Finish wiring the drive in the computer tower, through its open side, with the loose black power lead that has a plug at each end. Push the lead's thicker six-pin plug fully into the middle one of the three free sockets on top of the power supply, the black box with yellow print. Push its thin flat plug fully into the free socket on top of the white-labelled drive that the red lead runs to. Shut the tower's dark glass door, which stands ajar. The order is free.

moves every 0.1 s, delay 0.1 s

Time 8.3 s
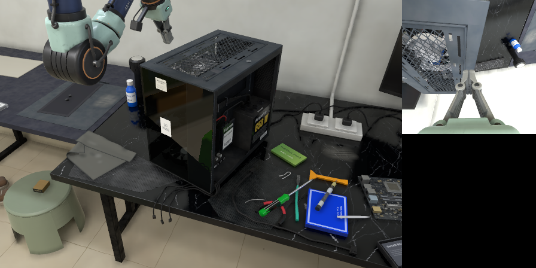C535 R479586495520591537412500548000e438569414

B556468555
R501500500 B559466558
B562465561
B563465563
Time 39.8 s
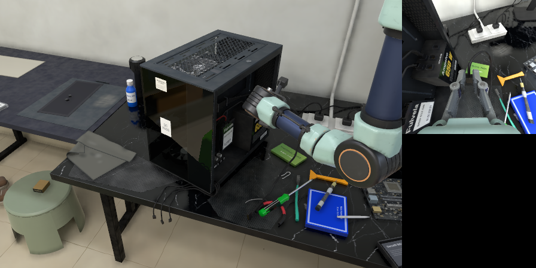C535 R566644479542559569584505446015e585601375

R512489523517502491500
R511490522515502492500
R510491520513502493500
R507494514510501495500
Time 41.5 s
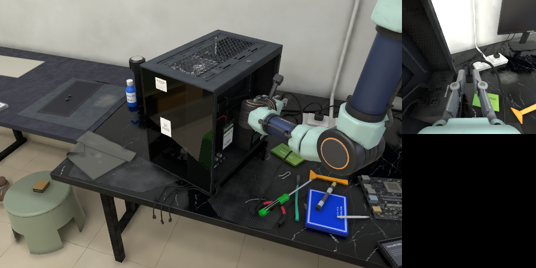C535 R569638494552527581582508444015e579602384

R477503517498502499500
R477503517499502499500
R478503516499502499500
R480504514
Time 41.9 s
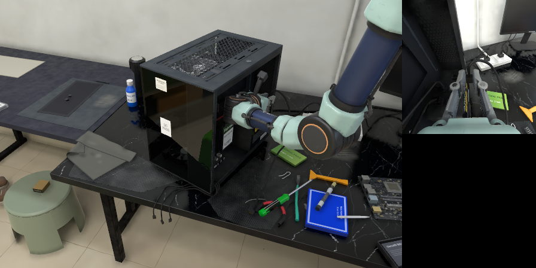C535 R560640501556527579581505441015e571600395

R483504513499501500500
R485505512
R485506512
R488506511
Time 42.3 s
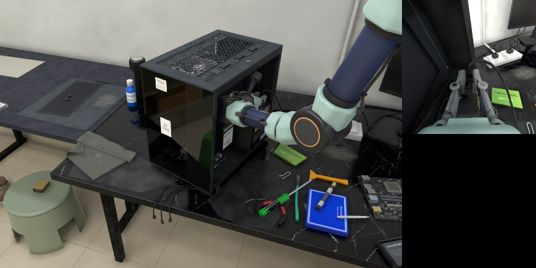C535 R554642504553528580581509442015e567599399

R494504506
R499506501
hold
hold
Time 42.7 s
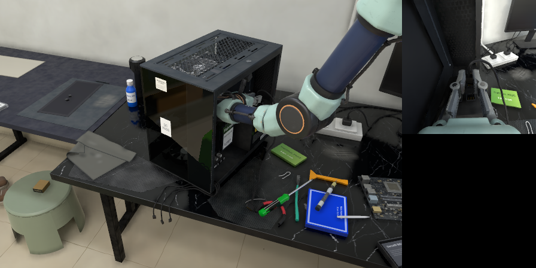C535 R551643507556528578580505441015e561596407

R499501500
hold
hold
hold
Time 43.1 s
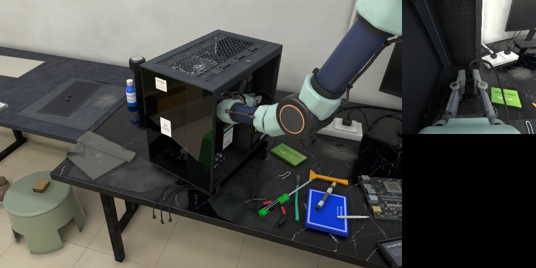C535 R551644507556528578580505440015e561596407

hold
hold
hold
hold
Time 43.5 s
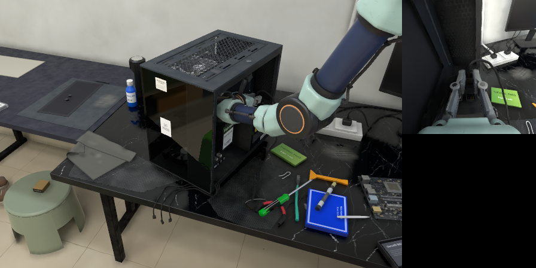C535 R551644507556528578580505440015e561596407

R500501500500499499500
R500502499
R500503499500498499500
R500502499500498499500
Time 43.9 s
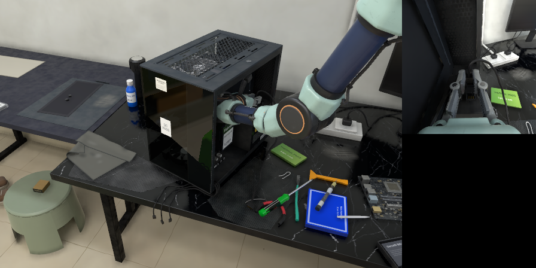C535 R551644507556527578581504441015e561596407

hold
R500501500500499500500
hold
hold
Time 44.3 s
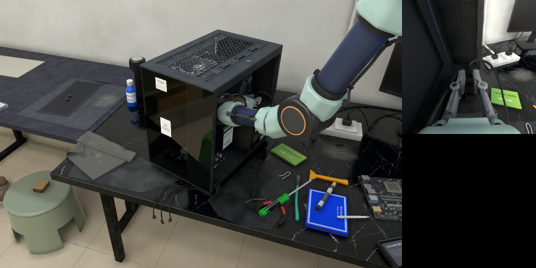C535 R551645507554527579582503443015e562597406

hold
hold
hold
R500500499
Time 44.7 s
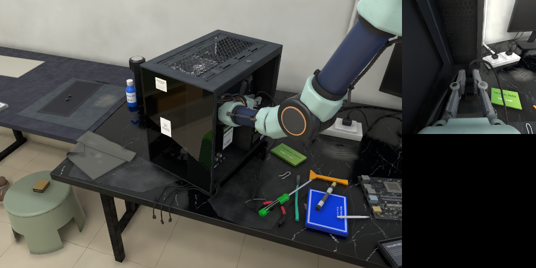C535 R551645507554527580582504443015e562597406

R500501499501500501500
R500502499
R500502500
R500502501
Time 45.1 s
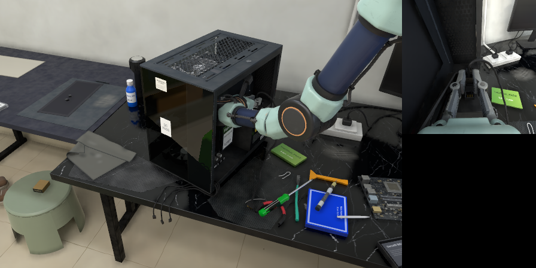C535 R551645507554527580582505443015e562597406

R500502501
R500502500
hold
hold
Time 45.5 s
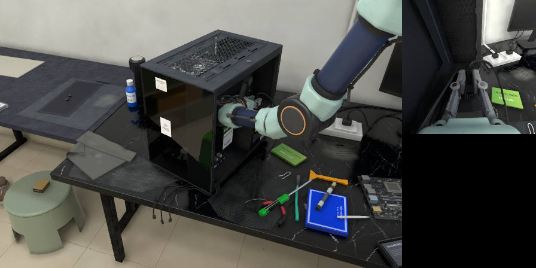C535 R551646507554527580582505443015e562596406

hold
R500502500499500501500
R501504500498500501500
R501505500498500501500
R501505500498499502500
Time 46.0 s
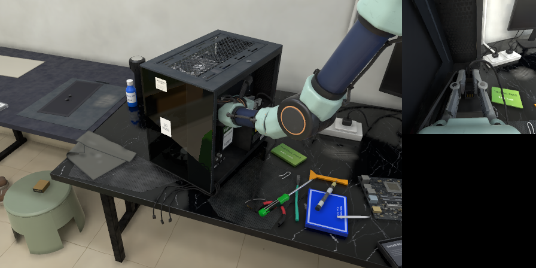C535 R551646507554528579582505443015e562596406

R501506500
R500508500498500501500
R500508500
R501509501
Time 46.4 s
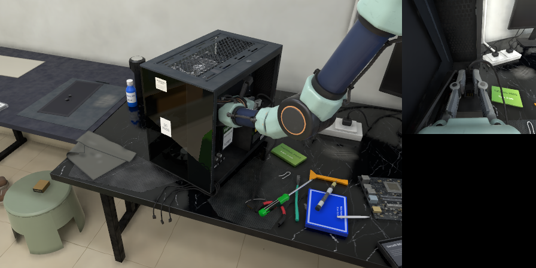C535 R551647507554529579582504442015e562596406

R501510501
R501510501
R501510501
R500499500
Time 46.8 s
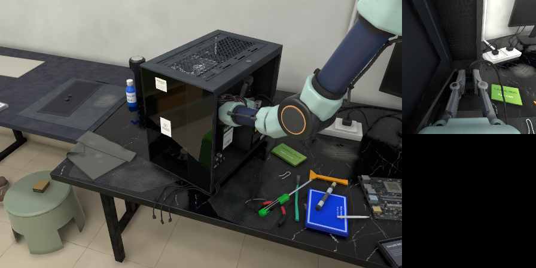C535 R551648507553532578582505442016e562596406

hold
hold
hold
hold
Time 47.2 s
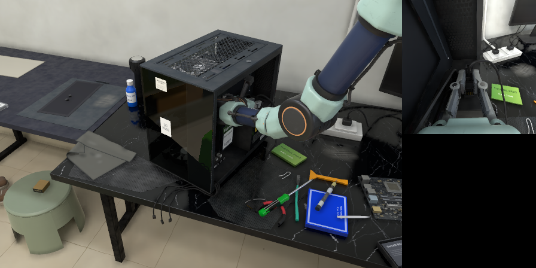C535 R551648507553533578582505443015e562597406

hold
R500497501
hold
hold
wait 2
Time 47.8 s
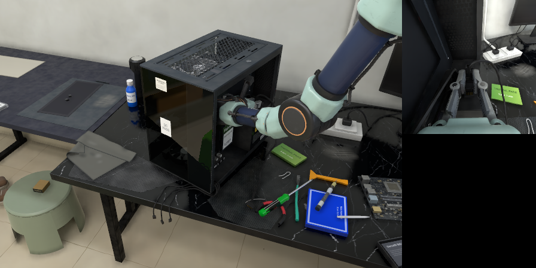C535 R551648507553532578582505443015e562597406

R500497501501500498500
R499498501500500496500
R499499501500500496500
R500500501501500497500
R500502501
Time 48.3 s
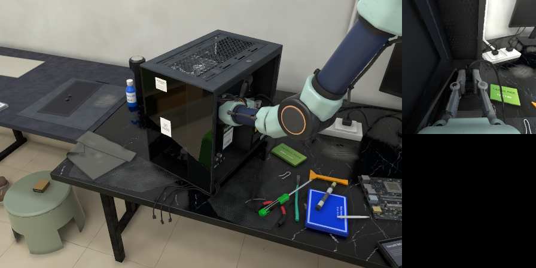C535 R551648507553533578582501443015e562596406

R500503501
R500504501
R500506501
R500507501
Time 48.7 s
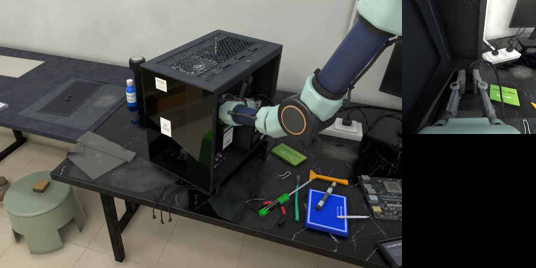C535 R551648507553533578583501444015e562596406

R500508500
hold
hold
hold
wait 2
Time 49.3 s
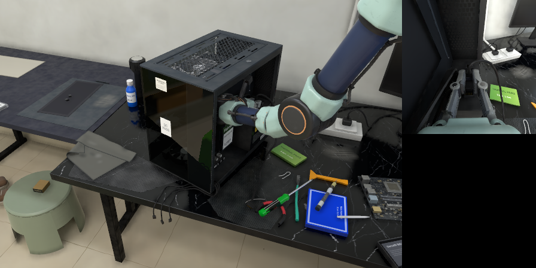C535 R551648507553533578583501444015e562596406

hold
R499500500500500500500
hold
hold
hold
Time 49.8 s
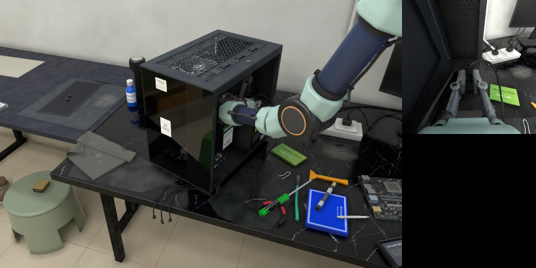C535 R551648507553533578583501444015e562597406

R500500501500500500500
hold
hold
hold
R500500500500500500504
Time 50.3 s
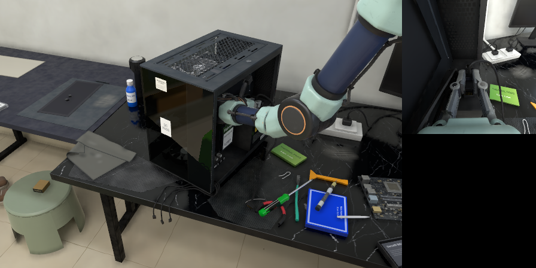C535 R551648507553533578582500443015e562597406

hold
R500500500500500500514
R500500500500500500506
hold
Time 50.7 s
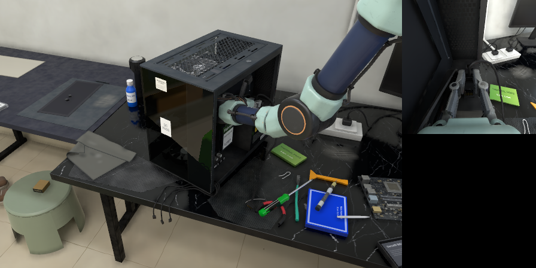C535 R551648507553533578582500443020e562596406

hold
R500501500
R500503500502500499500
R501504501503500499500
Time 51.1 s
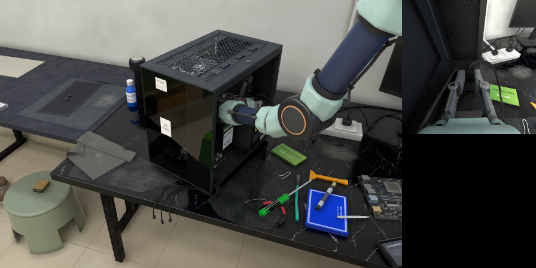C535 R551648507553533578582500443021e562596406

R501502501501499499500
R502499501501499498503
R503497501502499498503
R502496502
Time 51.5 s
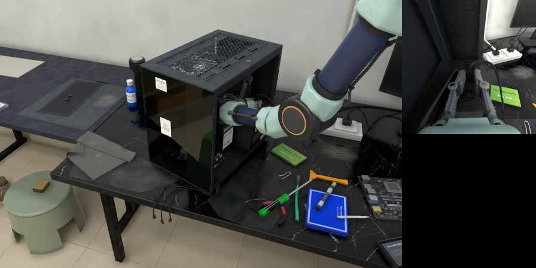C535 R552648507552532579583501444022e563597406

R500497502501500499496
R499498501500500499500
hold
R500500500500500500493
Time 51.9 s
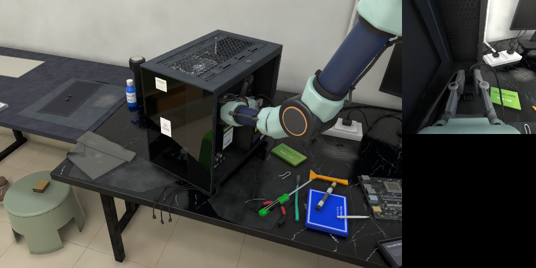C535 R552647508552531579583501445020e563597406

hold
hold
hold
R500500500500500500492
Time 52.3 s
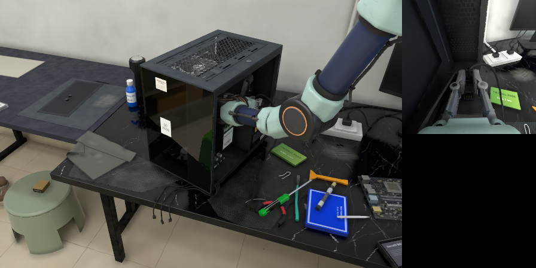C535 R552647508552531579583501445016e563597406

hold
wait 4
R500501500
hold
R500502500
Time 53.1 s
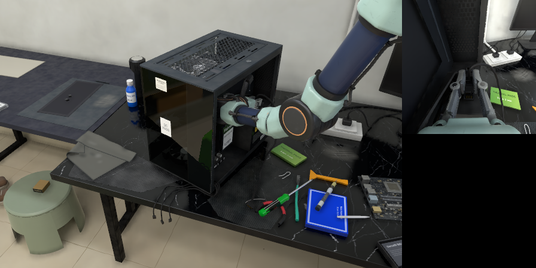C535 R552647508552531579583501445015e563597406

R500503500
R500504500
R500505500
R500506500
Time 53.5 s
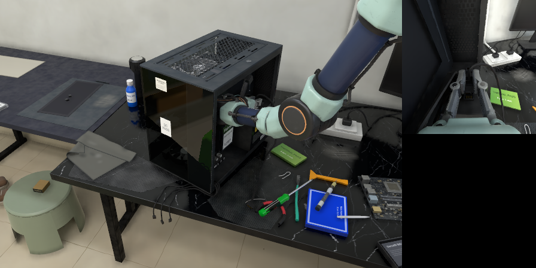C535 R552647508553530579583501444015e562597406

R500507500
R500508500
R500508500
R500508499
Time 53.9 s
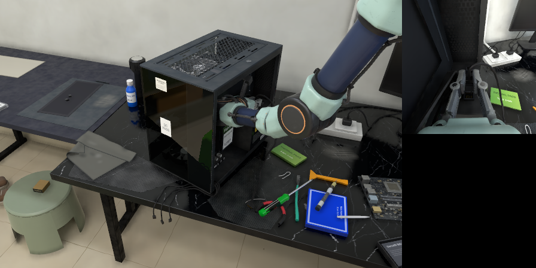C535 R552647508553529580583500444015e562596407

R500509499
R500509499
hold
R500507499
hold
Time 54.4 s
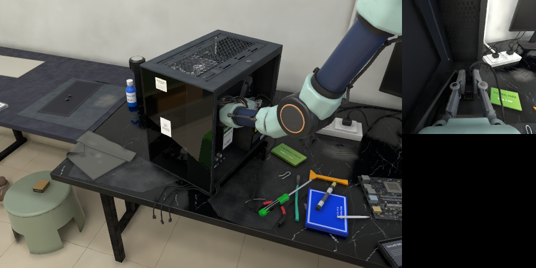C535 R552648508553529580583501444015e562596407

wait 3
R500505499
R500503499
R500501499
R500500499
hold
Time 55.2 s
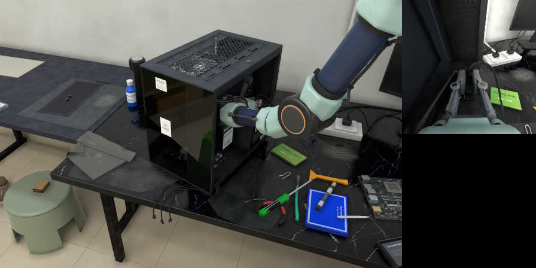C535 R552648508553530580583501445015e562597407

R499499499
hold
hold
R499498499
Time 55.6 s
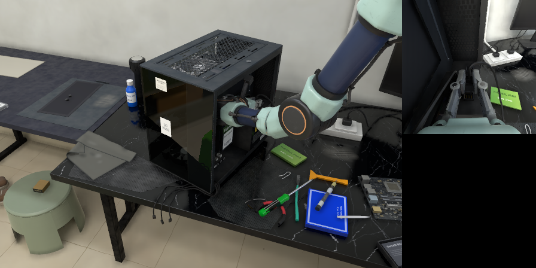C535 R552648508552531579583501445015e562597406

hold
R499497499
hold
hold
R500500500500500500500
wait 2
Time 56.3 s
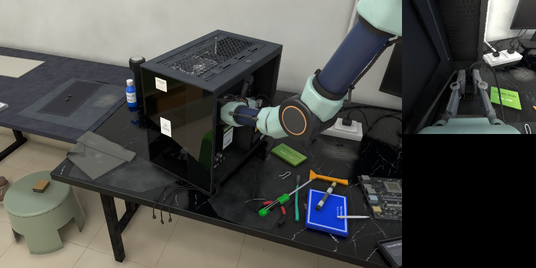C535 R552648508552531579583501445015e563597406

hold
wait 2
R500500500500500500514
R500500500500500500505
hold
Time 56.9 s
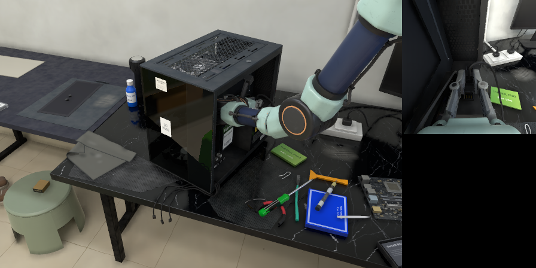C535 R552648508552531579583501445019e563597406

hold
R499499499500500500503
R497498497
R496496494
R495494490
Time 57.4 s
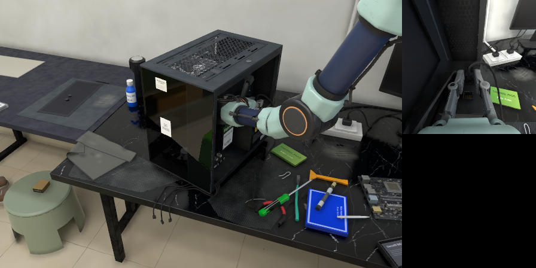C535 R552647507552531579583501445022e563597406

R498494486
R505493483
R513491480
R518490477
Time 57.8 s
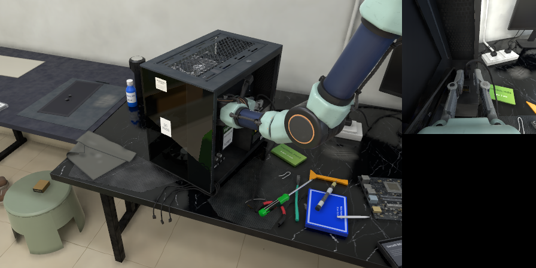C535 R552644502552531579583501445023e566599400

R520490473501500499500
R521489469
R520489466
R518490464499500500500
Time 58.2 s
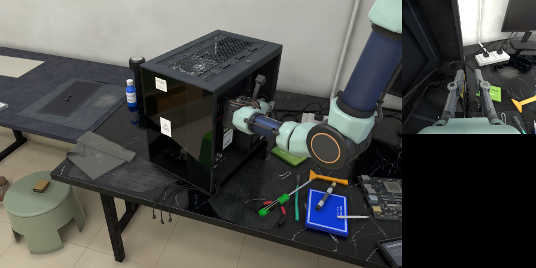C535 R560640490552531580584501445023e576602387

R514494465497500501500
R507502469494500503500
R499508473490499505500
R493514476486498507500
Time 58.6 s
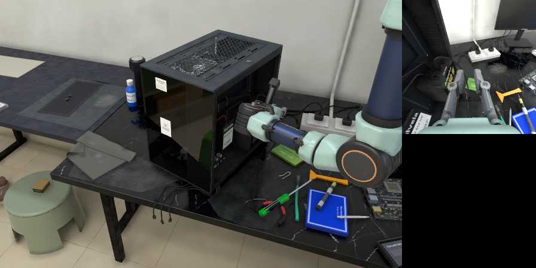C535 R565638476550537578584500446023e587601375

R488518477484498508500
R487519478483498508500
R486520478482497509500
R487520478482497509500
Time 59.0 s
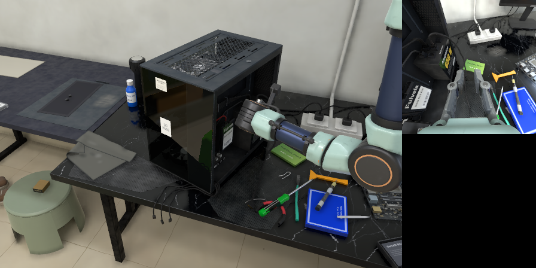C535 R561644466543558570586498449023e590601372

R486520477482497509504
R486519478483497509500
R487520479483497509500
R490521482483498509497
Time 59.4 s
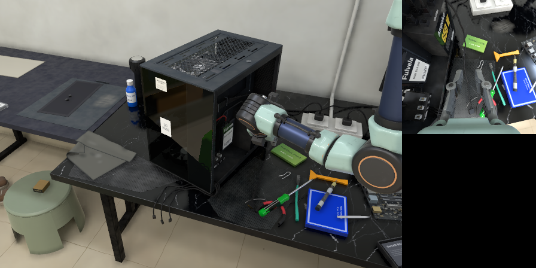C535 R555652456531578554589497454027e591601371

R492523485483498509500
R494526490482497509500
R495528494483497509500
R496528496483497509500
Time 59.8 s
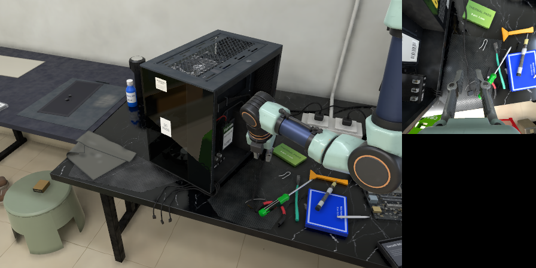C535 R552662449519592534591497458024e589601371

R497529495483497509500
R498527496484498508500
R498524497487498507500
R498516498491498505500
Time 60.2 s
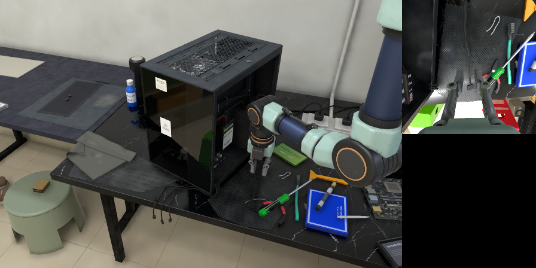C535 R550675448506599510593499462024e584602376

R499509498494499503500
R500504499497500502500
hold
hold
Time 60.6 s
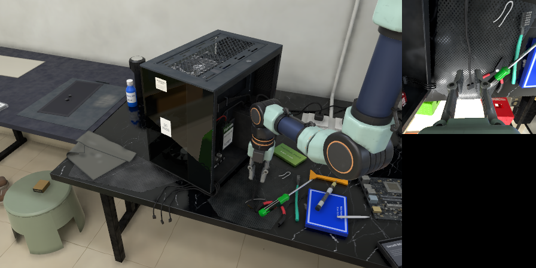C535 R550680447500600501593500464024e581602380

hold
R500504500
R500510500500499500500
R500517500500498500500
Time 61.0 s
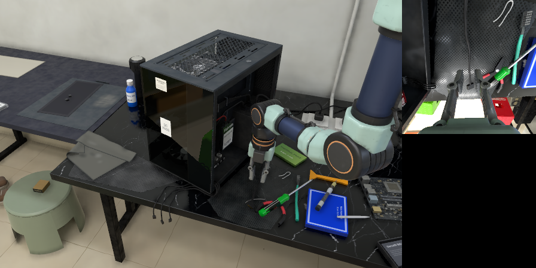C535 R550680447500600500593500464024e581602380

R500521499
R500520500500499500500
R500517500500499500503
R500512500500500500503
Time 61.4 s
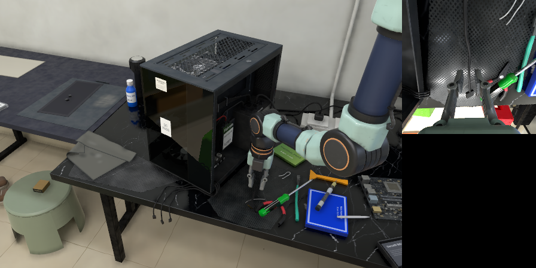C535 R550689447500600500594500466024e580602383

R500509500500500500503
R500504500500500500496
hold
R501500499500500500486
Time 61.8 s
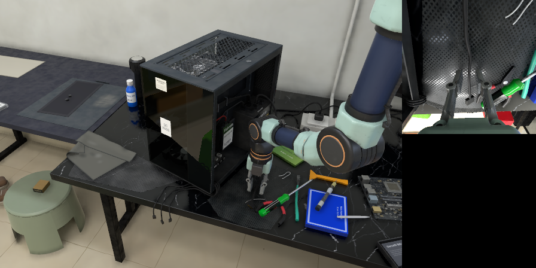C535 R550693447500600500594500466027e579602385

R500501500
hold
hold
R500500500500500500493
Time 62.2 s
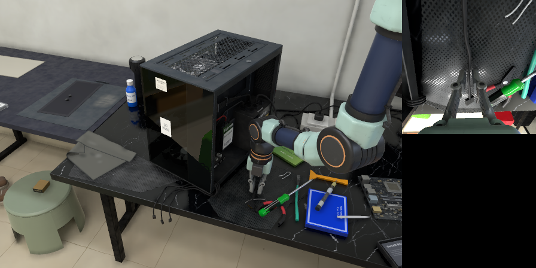C535 R550693447500600500594500466013e579602385

hold
hold
hold
hold
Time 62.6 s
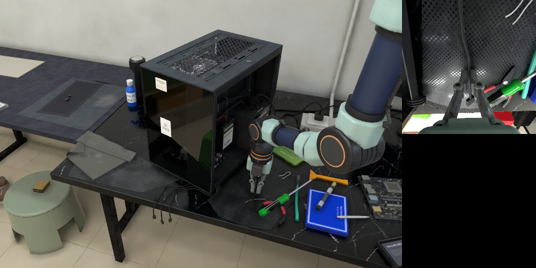C535 R550693447500600500594500466005e579602385

hold
R500500500500500500490
hold
hold
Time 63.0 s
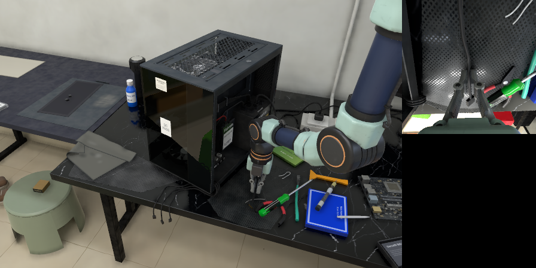C535 R550693447500600500594500466005e579602385

hold
hold
hold
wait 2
R500496500
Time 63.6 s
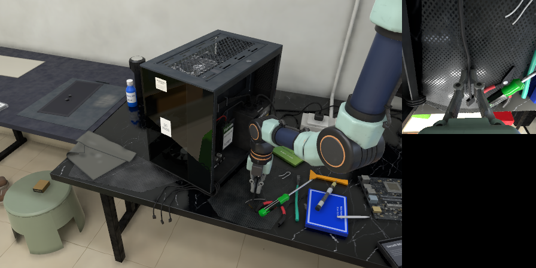C535 R550693447500600500594500466005e579602385

R500492500
R497488497
R493487494
R486490486500502500500
